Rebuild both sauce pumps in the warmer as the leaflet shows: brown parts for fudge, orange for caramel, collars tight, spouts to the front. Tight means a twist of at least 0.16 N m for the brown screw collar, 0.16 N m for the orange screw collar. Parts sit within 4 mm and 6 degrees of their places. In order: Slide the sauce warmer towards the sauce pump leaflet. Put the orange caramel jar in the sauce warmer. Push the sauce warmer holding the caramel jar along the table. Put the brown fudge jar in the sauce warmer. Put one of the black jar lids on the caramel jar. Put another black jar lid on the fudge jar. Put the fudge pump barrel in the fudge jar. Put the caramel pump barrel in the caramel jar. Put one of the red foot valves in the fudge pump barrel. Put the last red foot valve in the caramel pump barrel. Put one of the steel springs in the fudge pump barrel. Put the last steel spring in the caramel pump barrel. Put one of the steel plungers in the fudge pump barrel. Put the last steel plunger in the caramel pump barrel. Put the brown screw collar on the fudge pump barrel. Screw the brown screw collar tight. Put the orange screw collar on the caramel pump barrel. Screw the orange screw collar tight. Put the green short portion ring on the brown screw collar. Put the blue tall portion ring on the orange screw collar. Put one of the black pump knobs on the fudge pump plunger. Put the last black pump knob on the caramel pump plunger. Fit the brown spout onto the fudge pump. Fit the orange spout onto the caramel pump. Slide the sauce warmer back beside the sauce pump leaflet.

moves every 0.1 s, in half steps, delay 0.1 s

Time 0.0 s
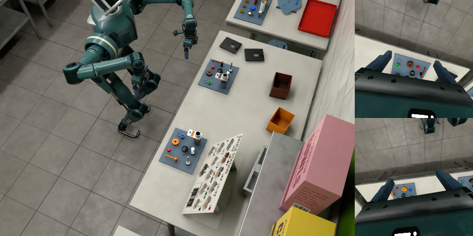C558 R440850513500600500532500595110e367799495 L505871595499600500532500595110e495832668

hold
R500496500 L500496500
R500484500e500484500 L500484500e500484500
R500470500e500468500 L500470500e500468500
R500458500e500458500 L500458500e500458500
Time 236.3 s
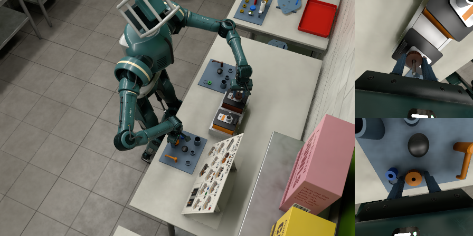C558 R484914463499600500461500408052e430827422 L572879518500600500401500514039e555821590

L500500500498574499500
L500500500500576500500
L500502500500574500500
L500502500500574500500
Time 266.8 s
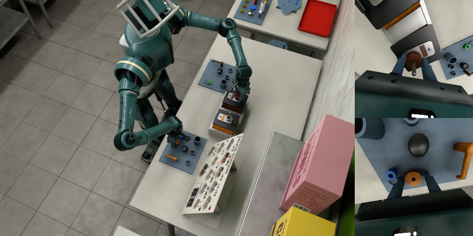C558 R484914463499600500461500408052e430827422 L572880517499600500473500596039e555819590

L500500500500578500500
L500500500500578500500
L500500500500578500500
L500500500500580500500
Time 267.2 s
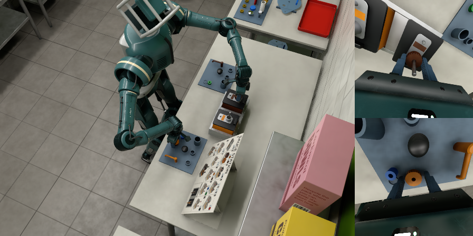C558 R484914463499600500461500408052e430827422 L572880517500600501531500595039e555818590

L500502500500578500500
L500500500500560500497
L499500502500528500500
hold
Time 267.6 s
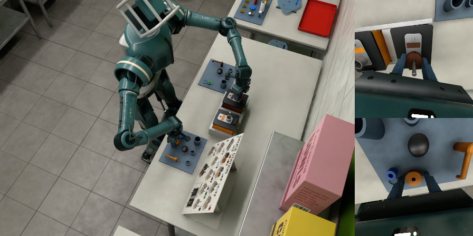C558 R484914463499600500461500408052e429827422 L572880517500600501573500569039e555817590

hold
L500500500500500500500
hold
hold
L500500500500500500521
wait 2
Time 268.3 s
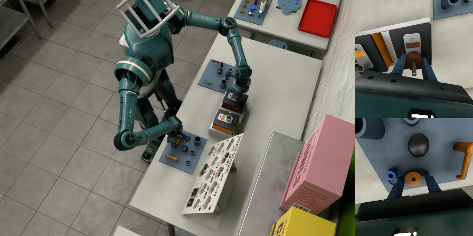C558 R484914463499600500461500408052e430827422 L572880517500600501573500568045e555817590

hold
hold
hold
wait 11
L500500500500486500500
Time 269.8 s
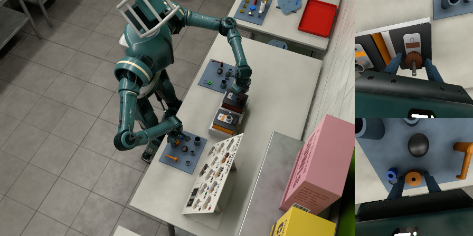C558 R484914463499600500461500408052e429827422 L572880517500600501573500568060e555817590

L500500500500462500500
L500500500500444500500
L500500500500440500500
L500500500500440500500
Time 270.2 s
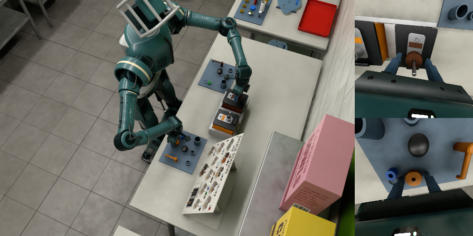C558 R484914463499600500461500408052e430827422 L572880517500600501544500590060e555818590

L500500500500440500500
L500500500500438500500
L500500500500440500500
L500500500500440500500
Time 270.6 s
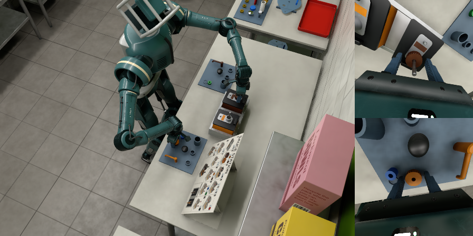C558 R484914463499600500461500408052e430827422 L572880517500600500499500600060e555818590

L500500500500440500500
L500500500500438500500
L500502500500440500500
L500502500500440500500
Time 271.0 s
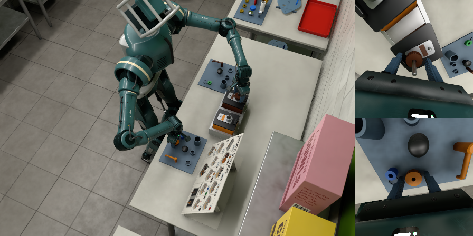C558 R484914463499600500461500408052e430827422 L572880517499600500454499589060e555819590

L500500500500440500500
L500498500500440500500
L500500500500440500500
L500500500498440499500
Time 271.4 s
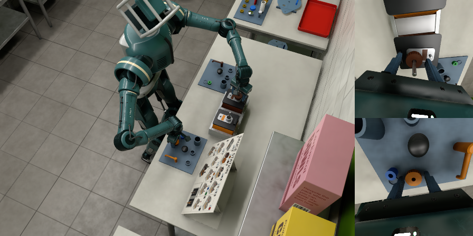C558 R484914463499600500461500408052e430827422 L572880517499600500419499559060e555820590

L500500500498440499500
L500500500500440500500
L500500500500438500500
L500500500500438500500
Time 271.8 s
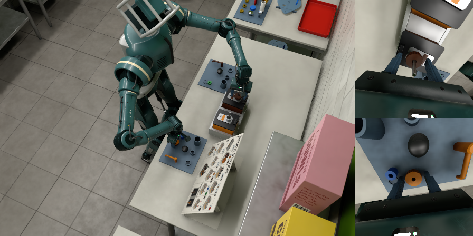C558 R484914463499600500461500408052e429827422 L572880517500600499401500516060e555821590

L500500500500440500500
L500500500500440500500
L500500500500440500500
L500500500500440500500
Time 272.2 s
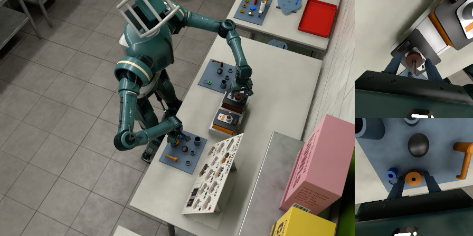C558 R484914463499600500461500408052e429827422 L572880517500600499405500470060e554822590

L498500499500440500500
L498500499500440500500
L500500500500454500500
L500500500500478500500
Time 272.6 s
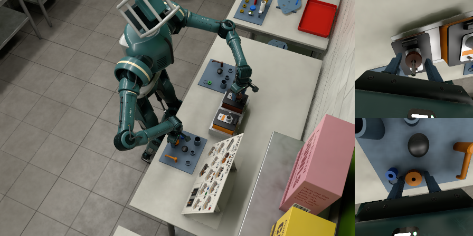C558 R484914463499600500461500408052e429827422 L572880517500600499425500434060e554823590

hold
L500500500500500500500
hold
L502500501
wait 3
L500500500500500500497
hold
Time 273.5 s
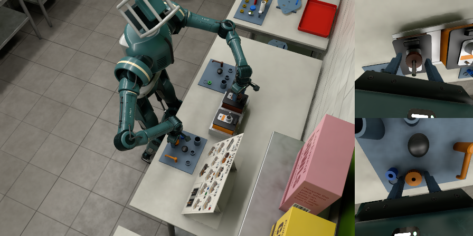C558 R484914463499600500461500408052e429827422 L572880517500600499427500432060e554823590

L500500500500500500497
L500500500500500500497
hold
L500500500500500500497
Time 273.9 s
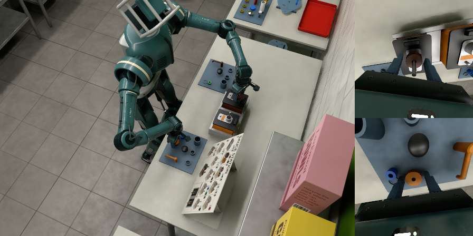C558 R484914463499600500461500408052e430827422 L572880517500600499427500432054e554823590

hold
L500500500500500500497
hold
L500500500500500500497
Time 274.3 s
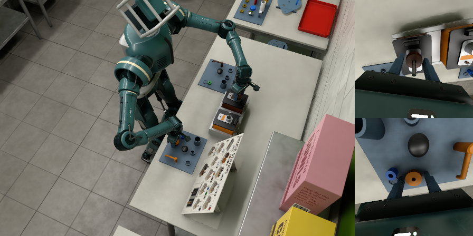C558 R484914463499600500461500408052e430827422 L572880517500600499427500432048e554823590

hold
L500500500500500500497
hold
L500500500500500500497
